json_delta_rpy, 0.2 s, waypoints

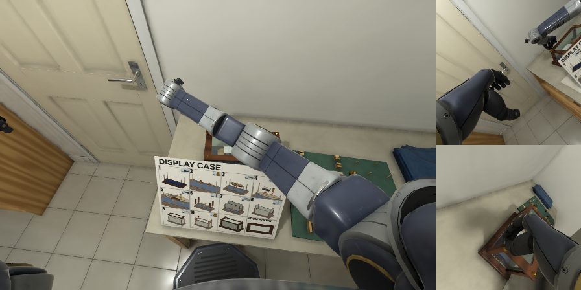R 582 -49 976, 0 0 -100, 8 -100 0, 0, tips 20 45 121, 23 58 124, 6 52 120, -10 41 62, -21 40 56. L 378 412 1259, 18 -11 -98, -85 49 -21, 66, tips 15 -6 125, 21 -87 125, 4 -87 125, -12 -88 122, -27 -89 109. Base. Head -9 56. Camera 102 -10 1576, 54 -8 -83, -15 -99 0

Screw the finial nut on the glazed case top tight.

{"right": {"position": {"x": -4.3, "y": 4.4, "z": 4.3}, "rotation": {"roll": -0.1, "pitch": 0.0, "yaw": 2.0}, "grip": 0.10, "thumb": {"thumb_x": -5.0, "thumb_y": -11.6, "thumb_z": 2.5}, "index": {"index_x": 0.0, "index_y": 4.7, "index_z": 0.6}, "middle": {"middle_x": 0.5, "middle_y": 10.1, "middle_z": 5.4}, "ring": {"ring_x": 0.0, "ring_y": -0.1, "ring_z": 1.7}, "little": {"little_x": 0.1, "little_y": -0.3, "little_z": 1.6}}, "left": {"position": {"x": 0.3, "y": 1.0, "z": -0.2}, "thumb": {"thumb_x": 0.1, "thumb_y": 0.0, "thumb_z": 0.0}, "index": {"index_x": 0.0, "index_y": 0.2, "index_z": 0.0}, "middle": {"middle_x": 0.0, "middle_y": -0.3, "middle_z": 0.0}, "ring": {"ring_x": 0.3, "ring_y": -0.4, "ring_z": 0.0}, "little": {"little_x": -0.3, "little_y": -1.0, "little_z": -0.3}}}
